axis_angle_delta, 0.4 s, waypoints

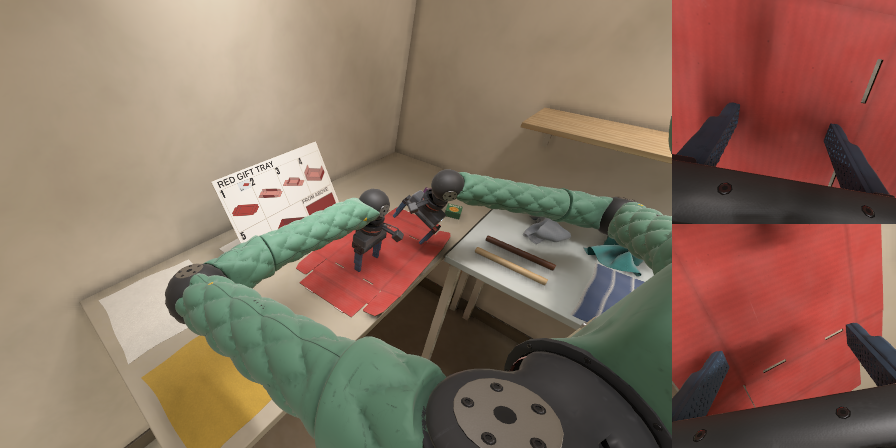R 724 -178 85, 39 16 -91, 84 34 42, 110. L 702 -14 15, 0 0 -100, -38 93 0, 80. Base. Camera 50 419 701, 73 -36 -58, -42 -91 3

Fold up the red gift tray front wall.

right position: -1.9 -0.3 -0.2; rotation: 0.33 -0.93 0.15 3.2; gripper: 9.1
left position: -0.1 0.0 -0.6; rotation: 0.49 0.39 -0.78 0.4; gripper: 8.0
base: 0.0 0.0 0.0
